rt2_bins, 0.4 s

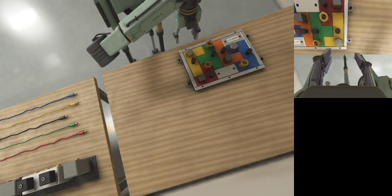R 478 132 158, 1 1 -100, -11 -99 -1, 68. Base. Camera 875 -111 769, -33 -3 -94, 38 91 -16

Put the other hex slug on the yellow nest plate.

0 103 104 156 128 129 128 0 128 128 128
